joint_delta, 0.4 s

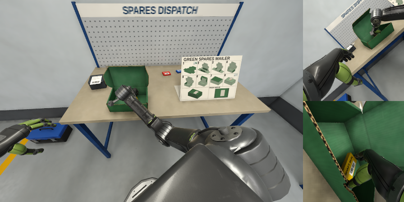R joints 35 5 -17 89 -24 -96 13, 569 -248 21, -10 -43 -90, 97 -25 1, 96, tips 15 -9 124, 21 102 125, 4 104 125, -13 104 122, -27 103 103. L joints 36 67 -34 121 81 -40 -4, 473 192 150, 30 -31 -90, -64 64 -43, 80, tips 15 1 124, 21 -94 125, 4 -94 126, -13 -95 122, -27 -96 107. Torso joints 440. Base. Head -35 45. Camera 90 -45 532, 58 -41 -71, -57 -82 0

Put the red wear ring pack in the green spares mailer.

R506501503506502491493500t500500500i500501500m500500500r500500500l500500500 L500500500500500500500499t500500500i500500500m500500500r500500500l500500500 E500500
